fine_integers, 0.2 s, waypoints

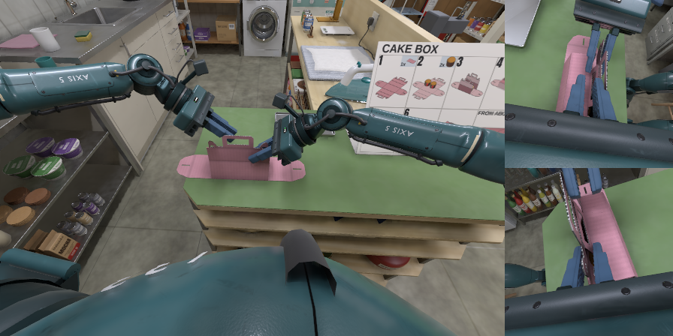R 461 82 958, -6 76 -64, 100 8 0, 14. L 469 144 1011, 6 -77 -64, -100 -8 0, 12. Base. Head 12 49. Camera 105 15 1329, 64 13 -76, 20 -98 0
46133,8168,95850,-16259,-17576,-7632,1377,46927,14408,101057,17798,-16378,8343,1233,0,0,0,2009,8607

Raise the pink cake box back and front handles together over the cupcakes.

46134,8168,95449,-16259,-17576,-7632,0,46555,17242,101412,18135,-16845,7841,1234,-10,11,1,2020,8606
